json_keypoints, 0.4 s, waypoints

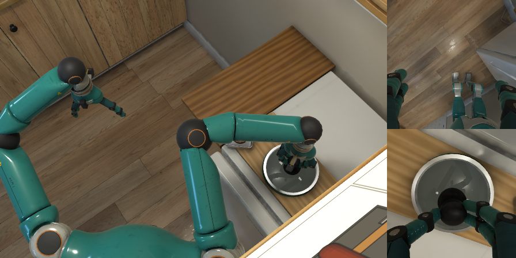R 416 -435 944, 0 0 -100, 39 92 0, 30, tips 0 -23 144, 12 24 146, -12 24 146. L 495 184 1063, 0 0 -100, 0 -100 0, 126, tips 0 75 145, 12 -74 147, -12 -74 147. Base. Camera -41 -253 2141, 42 11 -90, 10 -99 -8
{"right": {"points": [415.9, -434.9, 1064.4, 406.1, -458.1, 944.5, 425.6, -412.2, 944.4], "thumb": [0.0, -22.7, 144.5], "index": [11.5, 24.4, 146.1], "middle": [-11.5, 24.2, 146.4]}, "left": {"points": [495.0, 184.0, 1183.5, 495.1, 110.9, 1063.5, 495.0, 257.0, 1063.4], "thumb": [0.0, 75.1, 145.4], "index": [11.5, -74.1, 146.5], "middle": [-11.5, -74.1, 146.5]}, "base": [0.0, 0.0, 0.000]}

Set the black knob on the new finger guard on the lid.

{"right": {"points": [415.7, -435.7, 1060.4, 408.7, -452.2, 940.5, 422.3, -420.0, 940.4], "thumb": [0.0, 2.7, 133.7], "index": [11.5, 3.6, 139.2], "middle": [-11.5, 2.3, 138.5]}, "left": {"points": [495.1, 183.8, 1183.5, 495.1, 110.7, 1063.5, 495.0, 256.8, 1063.5]}, "base": [0.0, -0.1, 0.000]}
